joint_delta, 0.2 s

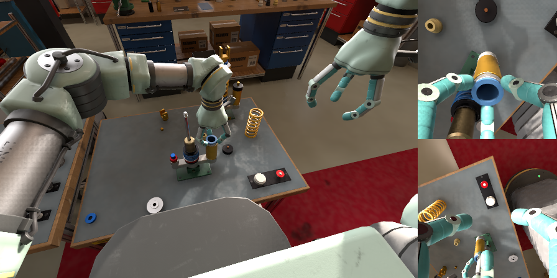R joints 123 71 -91 119 -123 145 44, 345 -373 1113, 0 0 -100, -64 76 0, 59, tips 0 -29 145, 36 21 147, -36 21 146. L joints 98 -6 -105 77 -106 91 -66, 474 -118 906, 0 0 -100, -50 -87 0, 39, tips 0 27 147, 24 -13 147, -24 -14 146. Torso joints 332. Base. Head -13 50. Camera 100 -21 1366, 62 -15 -77, -23 -97 0

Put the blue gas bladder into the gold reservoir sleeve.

R418478514514528396476507t500489501i500500500m500500500 L522503509507512515495508t500504500i504497500m496497500 B500500500
